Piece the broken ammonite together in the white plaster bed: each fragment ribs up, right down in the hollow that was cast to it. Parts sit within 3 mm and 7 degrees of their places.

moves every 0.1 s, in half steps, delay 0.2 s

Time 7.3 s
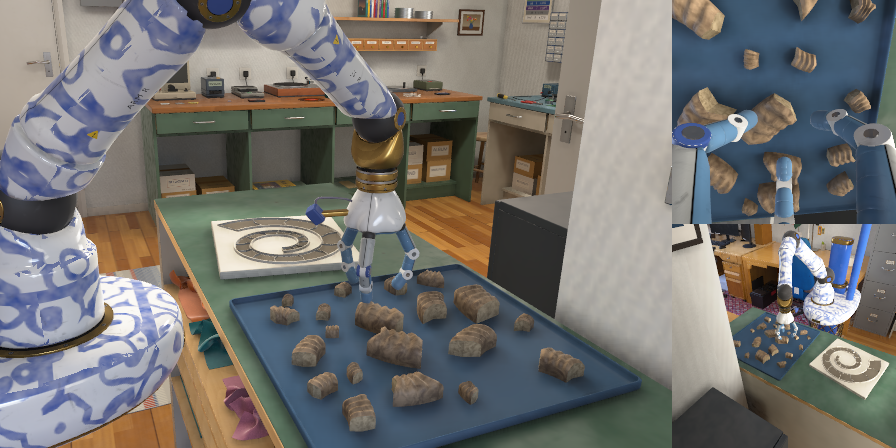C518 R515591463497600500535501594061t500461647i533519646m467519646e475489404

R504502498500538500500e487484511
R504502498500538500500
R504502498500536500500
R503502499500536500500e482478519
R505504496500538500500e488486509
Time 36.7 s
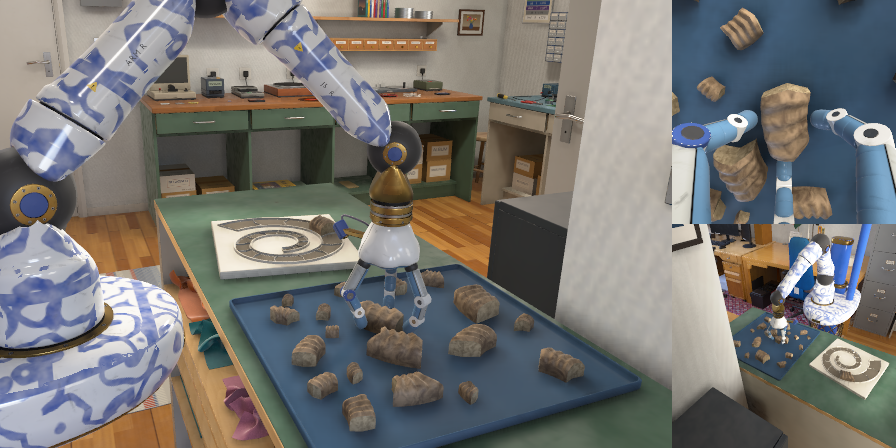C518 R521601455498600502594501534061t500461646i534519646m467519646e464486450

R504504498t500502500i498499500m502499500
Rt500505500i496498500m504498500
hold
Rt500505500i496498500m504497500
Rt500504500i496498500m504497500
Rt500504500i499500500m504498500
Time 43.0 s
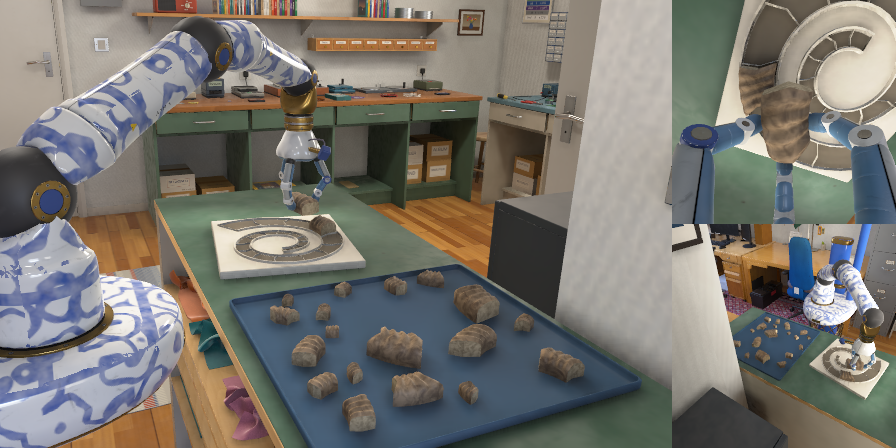C518 R481587560502600498401501484045t500469646i529517646m476515646e454510484

R495506516500462500500
R498512508500468500500
R499520502500476500500
R500532496500486500500
R500540496i486490495m507497498
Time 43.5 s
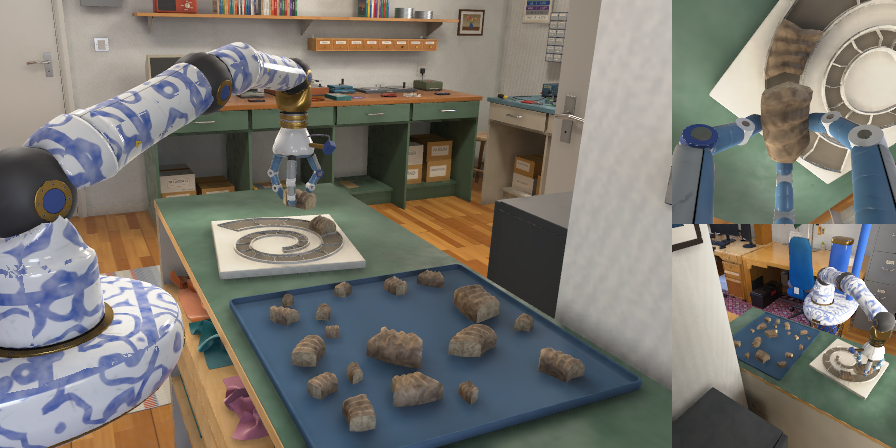C518 R479588568502600498413501451045t500469646i529517646m476515646e452522490

R501536494
R501530494
R501516494503500499500
hold
R501500494
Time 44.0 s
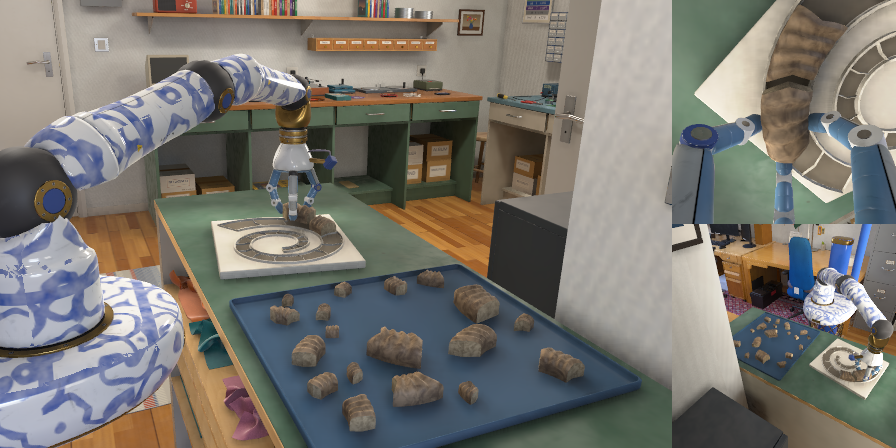C518 R478596568502600498416501446045t500469646i528517646m476514646e453524491

hold
hold
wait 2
R499500495
hold
hold
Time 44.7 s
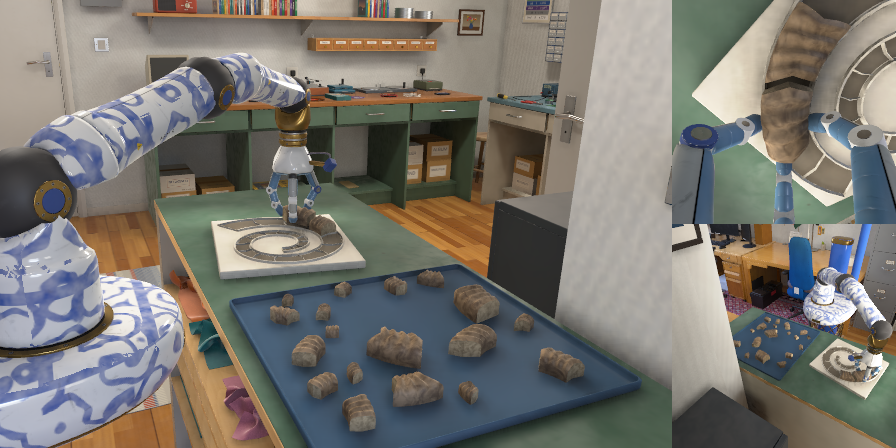C518 R478597568502600499416501446045t500469646i528517646m476514646e453522490

hold
R507506492
R509510489498502499500
R508512491
R503512495t500507498i490493496m505498499
Rt500502500i497497499m502499500
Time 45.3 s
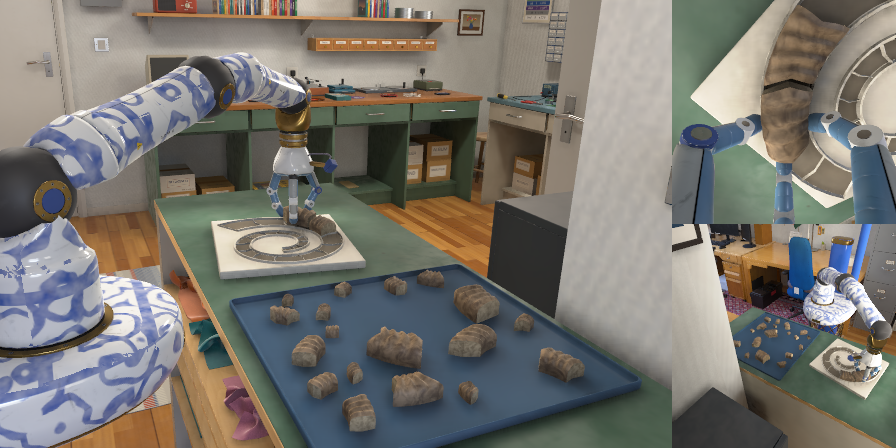C518 R479598567503600498416501446045t500469646i528517646m476514646e454523490

Rt500499500i501500500m499500500
Rt500499500i501500500m499501500
Rt500498500i501501500m498501500
Rt500498500i502501500m498502500
Rt500497500i503501500m497502500
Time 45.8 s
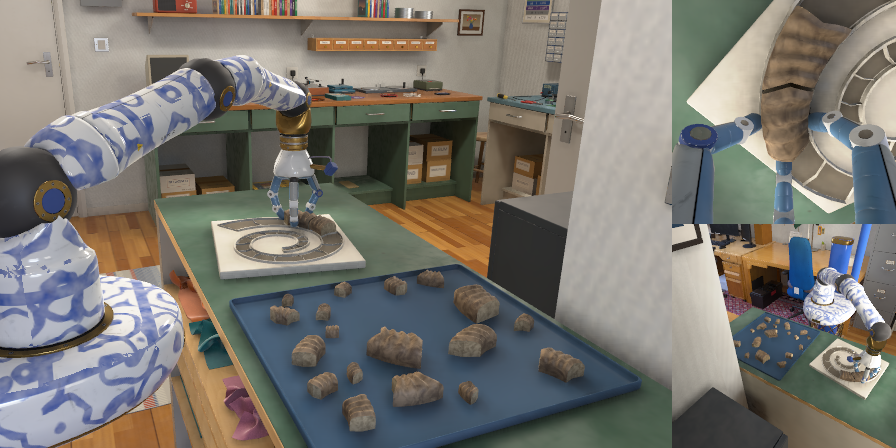C518 R479598567503600498416502446049t500467646i530518647m474515646e454523490

hold
Ri501500500m496502500
Rt500499500
hold
R507504495501506503500t500499500m498501500
R513504494501512503500
R517504491500514500500
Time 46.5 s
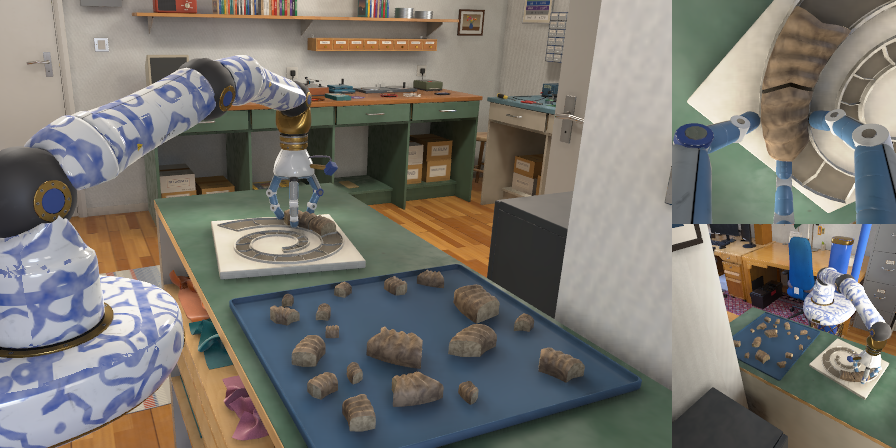C518 R479598567503600498416502446057t500464646i532519647m469518646e454523490

R515504490500514500500
hold
R506502494
R503502495500498500500
R500500496500496500500m502498500
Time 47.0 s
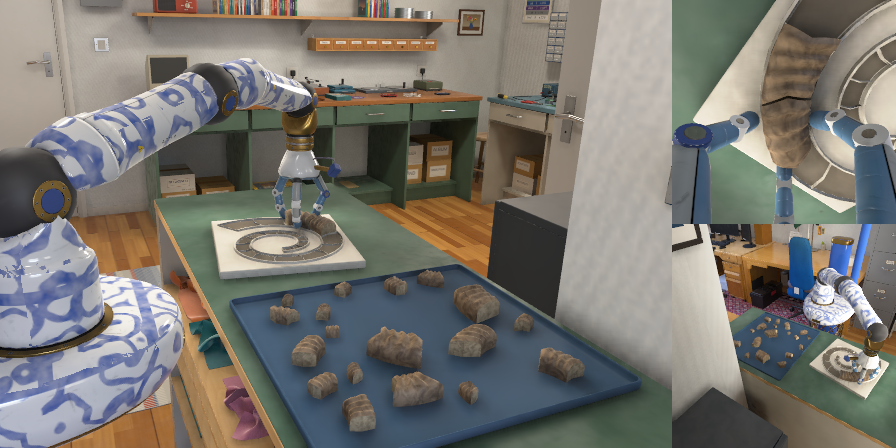C518 R482599566502600498410501456059t500463646i532519647m467520647e455525490

R499492495
R497482494500498500500
R499474495500498500500m502498500
R499472495
R500484496
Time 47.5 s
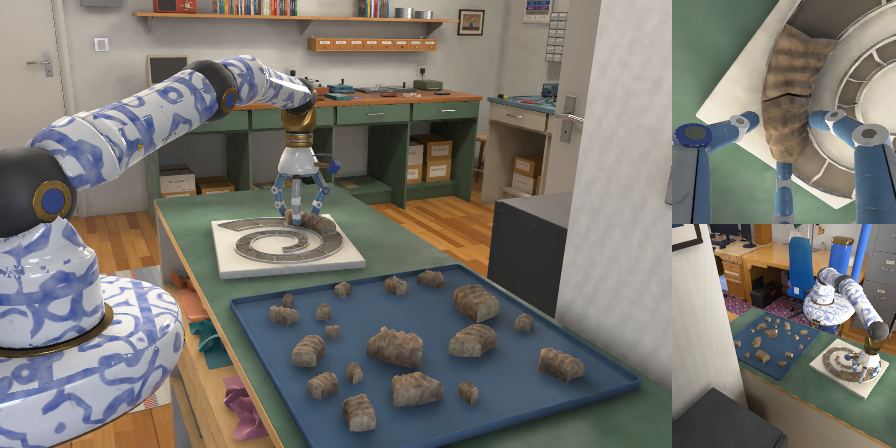C518 R481595566502600498412501453058t500463646i532519647m468519647e454523490

Rm500500499
Rm499501500
Rm499501500
R501500494t500497500i502501500m497502500
R503482490m497502500
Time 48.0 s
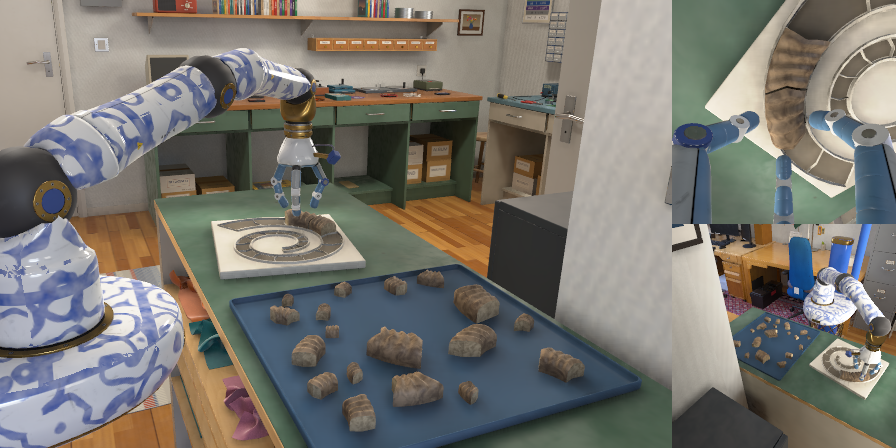C518 R481592566502600498412501453058t500463646i532519647m468518647e454522490

R505464484500502500500t500497500
R511472465500506500500
R520492442500512500500
R526500423502516501500e493424464
R530500413502518501500
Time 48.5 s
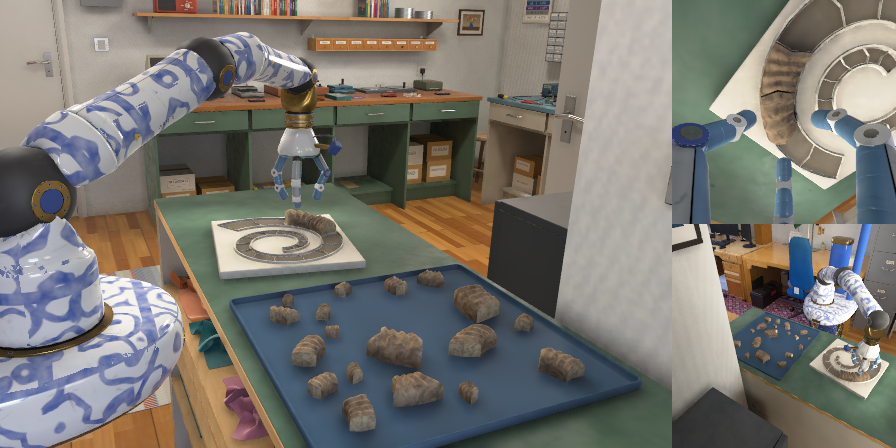C518 R483586560503600498410502457063t500460646i534520647m466520647e456511484

R533500408499522502500
R536502403497522501500
R537504397499522502500
R535502396499522502500
R537504392499524502500
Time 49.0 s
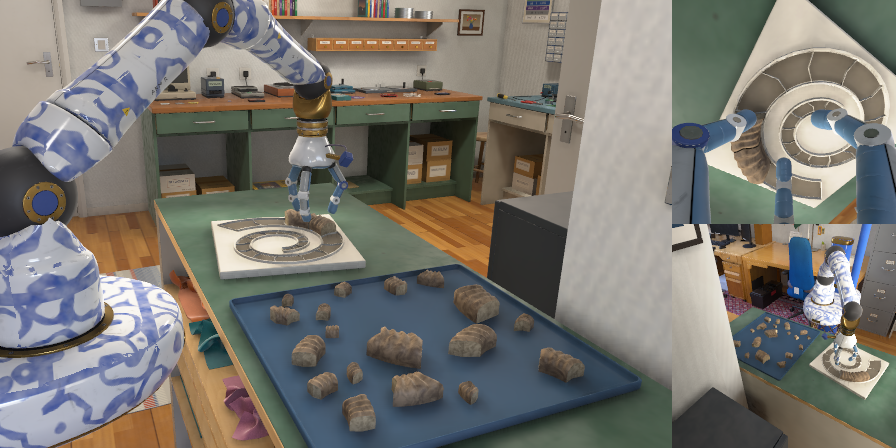C518 R491586535502600499403502476063t500460646i534520647m466520647e458492467

R535506393497522501500
R535502393497522501500
R534498397499522502500
R533500399499522502500e475468472
R532502401499522502500
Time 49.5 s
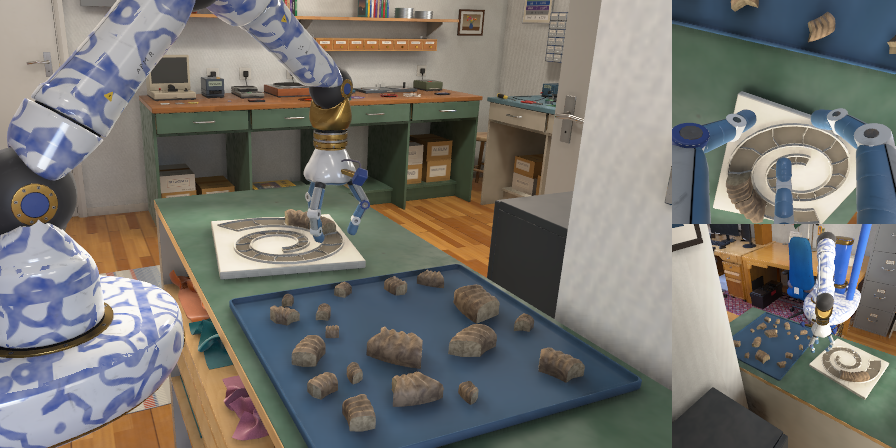C518 R500586506502600498400502497063t500460646i534520647m466520647e458482451

R531504403499522502500
R532506401497522501500
R536504403497522501500
R537502404499522502500
R539502398500524500500
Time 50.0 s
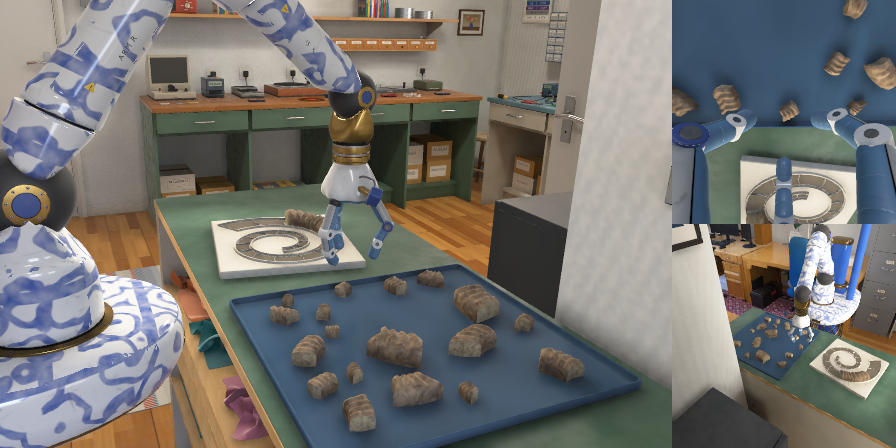C518 R507586479501600498402501518063t500460646i534520647m466520647e457477440

R538504395498524499500
R537506397497522501500
R540506396499522502500
R537506404500520500500
R532508417500518500500
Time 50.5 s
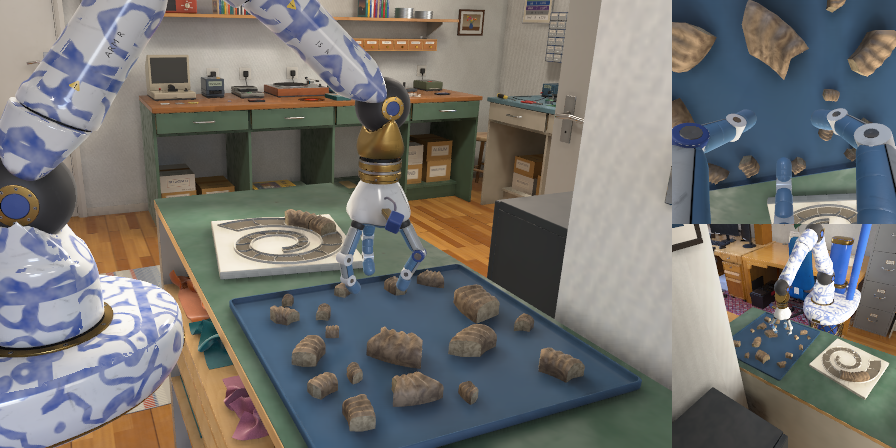C518 R516587454500600498407501537063t500460646i534520647m466520647e459476432

R525518433497514501500
R520526449497510501500
R516526468500508500500
R510522483e482490515
R507514492
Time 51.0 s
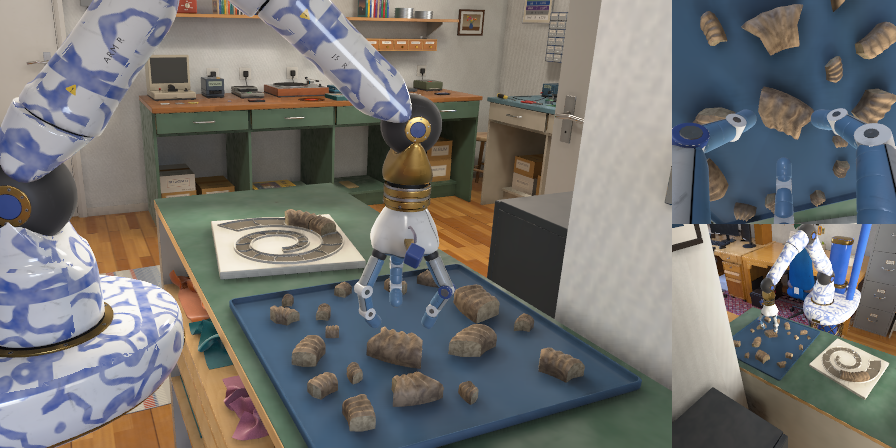C518 R522591435500600498414501550063t500460646i534520647m466520647e465479425

R504508498498500499500
hold
hold
hold
hold
R506504501
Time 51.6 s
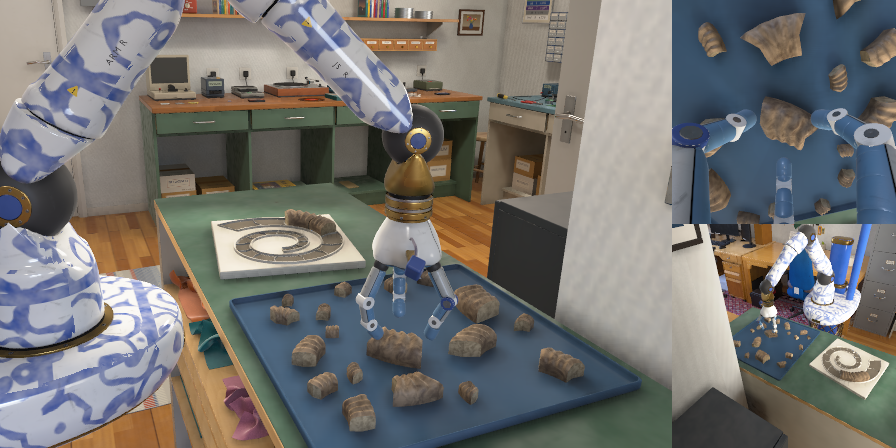C518 R522592434500600497414502551063t500460646i534520647m466520647e466480426

hold
hold
hold
R509518501
R511534502
R509540501500502500500
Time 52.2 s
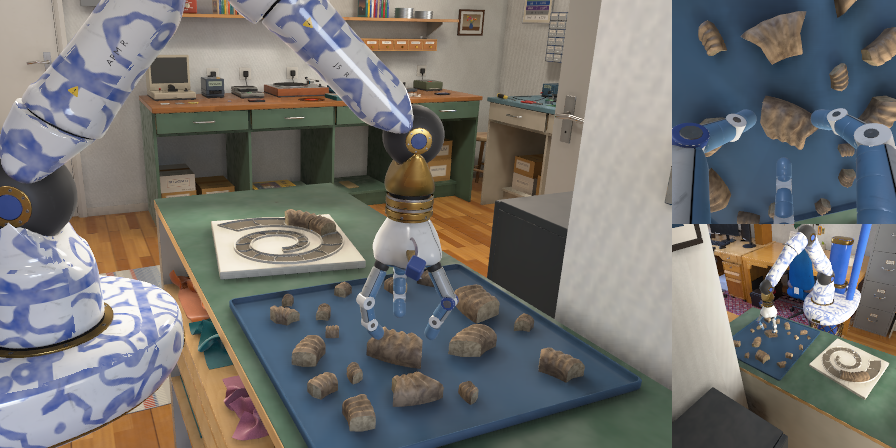C518 R523593434500600497414502551063t500460646i534520647m466520647e466480426

R504538500
R503528499
R505518499
hold
hold
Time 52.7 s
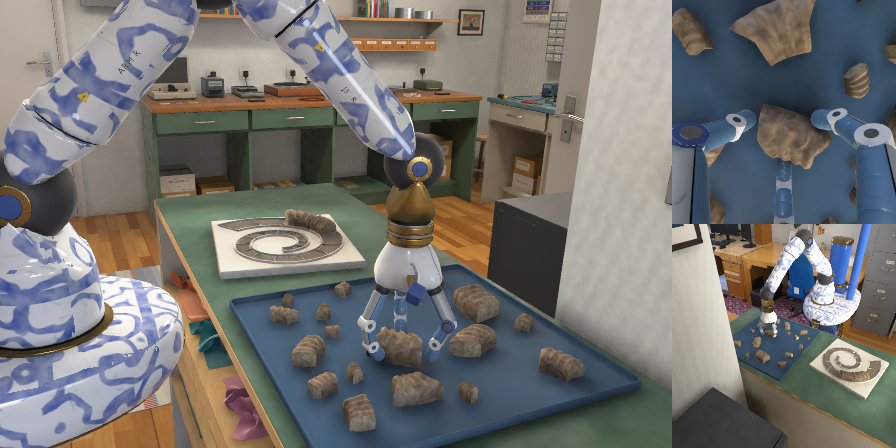C518 R523602434500600497414502552063t500460646i534520647m466520647e471484426

Rt500503500i497499500m502499500
Rt500505500i496498500m504498500
Ri496498500
Rt500505500i496497500m504498500
Rt500505500i501500500m504498500
Rt500502500i501500500m504498500
Ri498499500m501499500
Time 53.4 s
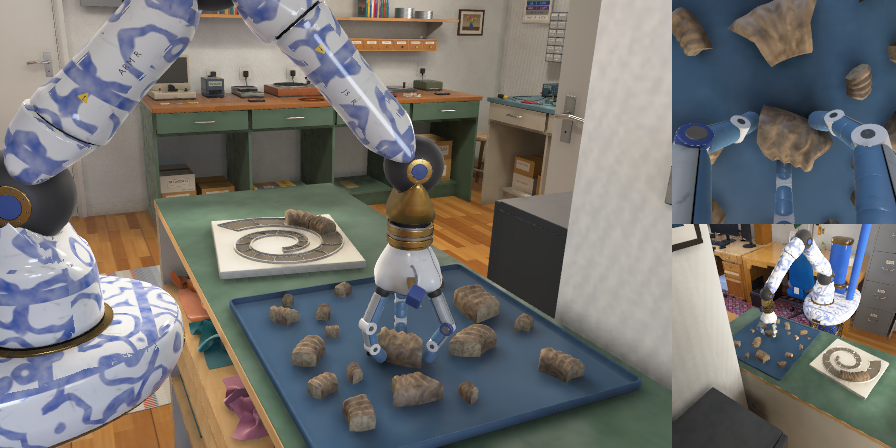C518 R523602434500600497414502552055t500465647i531518647m469518647e471484426

Rt500504499i492496498m506497498
Rt500508497i487493496m510494496
Rt500510497i486492496m513493496
hold
Ri488495497
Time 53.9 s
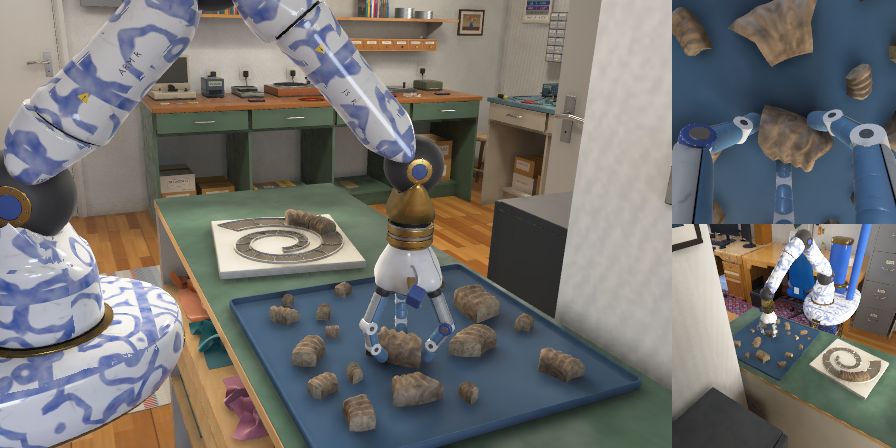C518 R524602434500600497414502552050t500468646i530516646m471516646e471484426

Rm512494496
hold
Ri487496496
R505498499
R505488499
R505478499
R502466501499504502500
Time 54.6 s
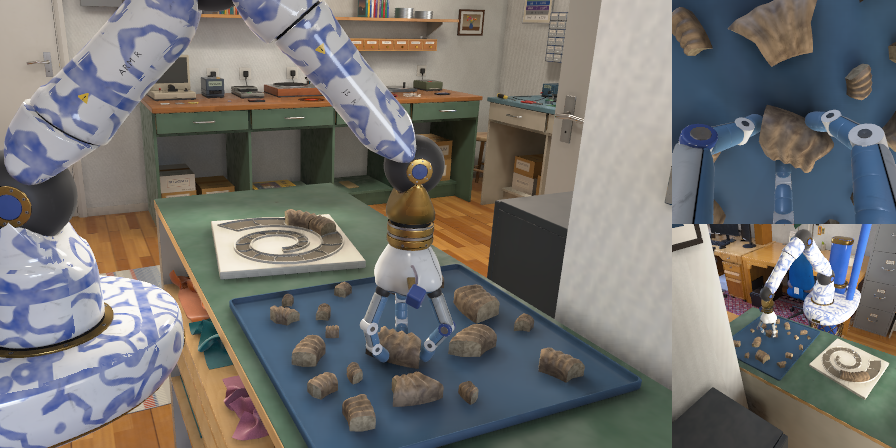C518 R524601434500600497414502552049t500469646i529516646m471515646e470484426

R499454506499510502500
R495450520502520501500
R489456535502532501500m514495496
R481474549499536502500
R475490559499536502500
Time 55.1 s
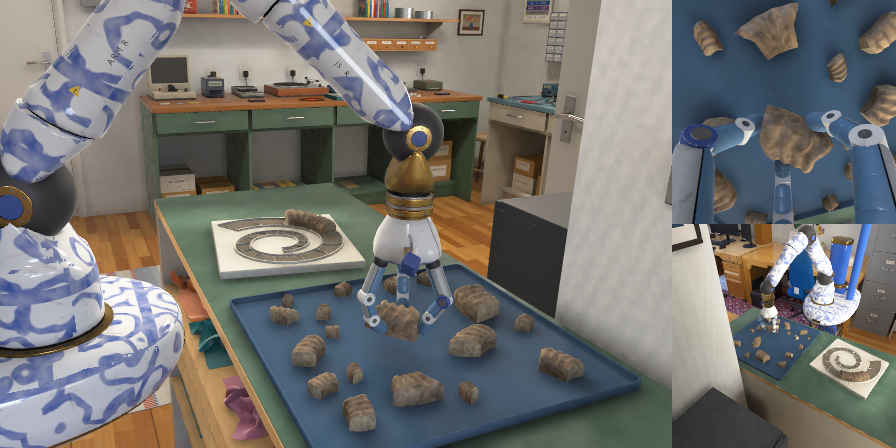C518 R522590437500600498421502561048t500469646i529516646m471515646e463478428

R471500569500538500500
R467504576502538501500
R467504576501536503500
R470500575501536503500
R469500577502538501500
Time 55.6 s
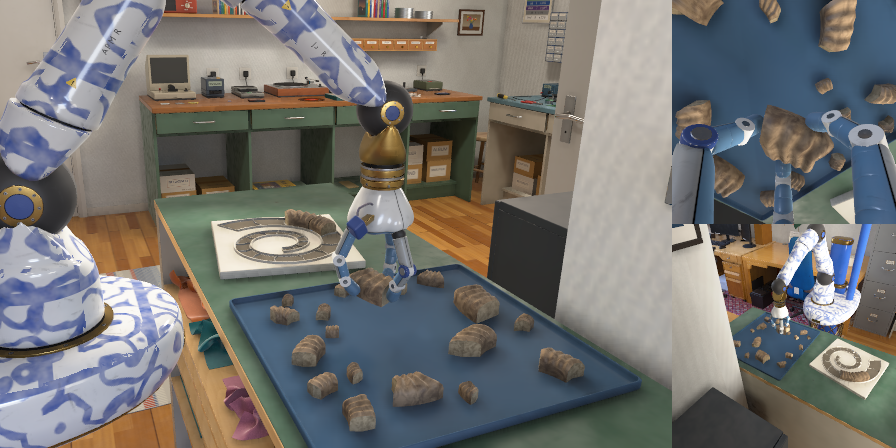C518 R514587454499600498444502583048t500470646i529516646m471515646e458476435

R469502577500538500500
R471504573500536500500
R473506574502536501500e458496548
R472504576502536501500
R469500581502538501500t500506498m514496495
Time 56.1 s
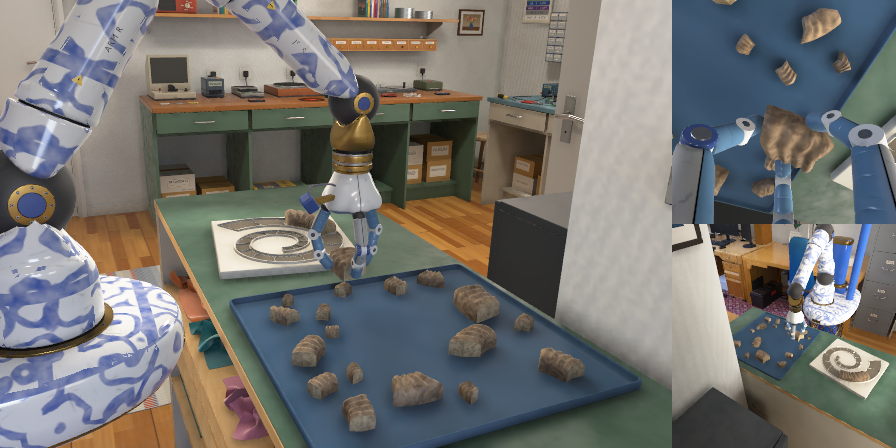C518 R505587475499600498476502597048t500470646i529516646m471515646e452475444

R468498579502538501500
R467498573502536501500
R467500576500536500500
R467500580500536500500
R468502579502536501500
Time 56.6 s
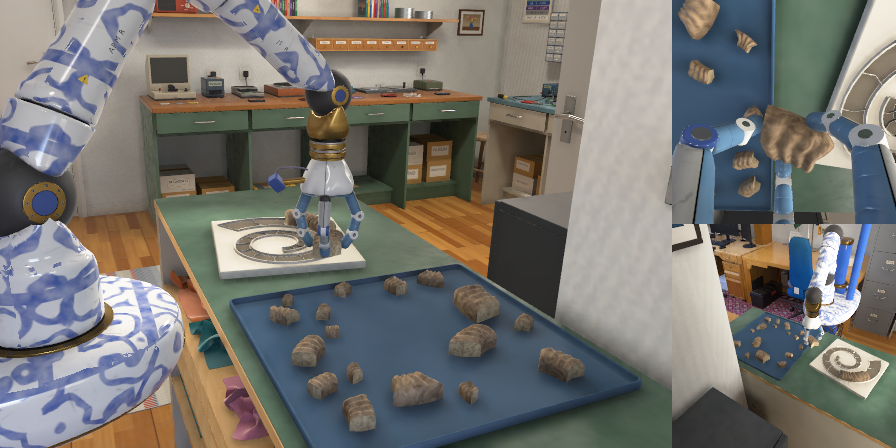C518 R495587499498600499515501599048t500470646i530516646m472516646e446478456

R468504574502538501500
R466504575502538501500
R463504576502536501500
R466502575500536500500
R468500579500538500500
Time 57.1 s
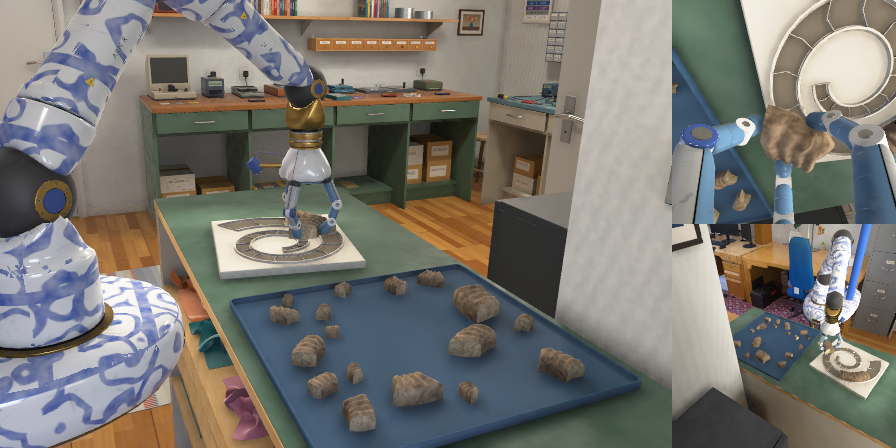C518 R485587521497600500548501587048t500470646i530516646m472516646e441482467

R467502580502538501500
R465504579502536501500t499505499m515496495e456540560
R465506577502536501500
R466504575501536498500
R467502573501538498500i486496496
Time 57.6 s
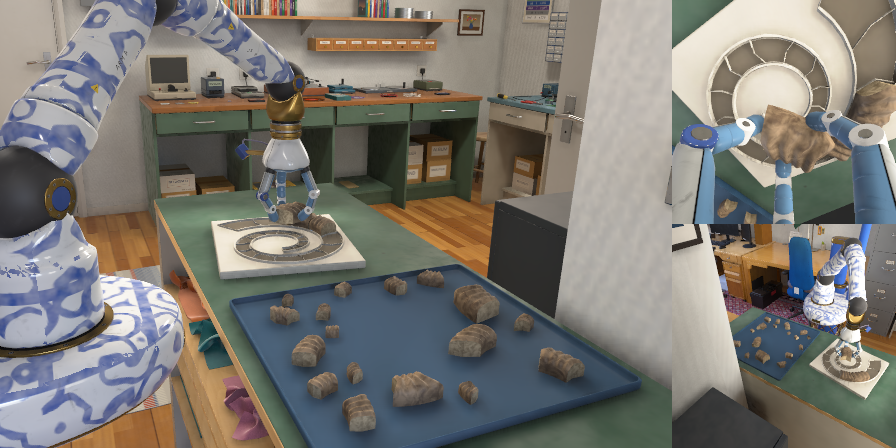C518 R476587540497600500573502568048t500470646i530516646m472516646e436489477

R468500571503538499500
R470502568502536501500
R475502559502536501500m514496496
R480500546502538501500
R487500530503536499500
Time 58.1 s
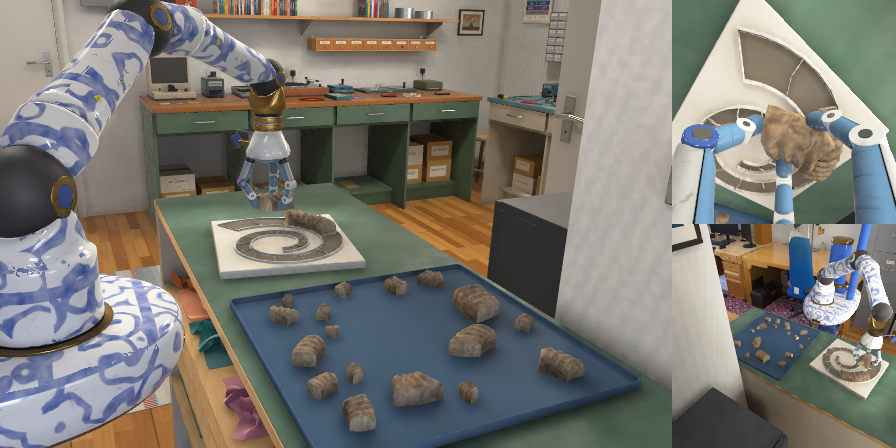C518 R466587562498600501594502535048t500470646i530516646m472516646e431504490

R496510519503530499500
R501520510502524501500m515496495
R503532502500514500500
R505538496t499504498
R502536497t499504499
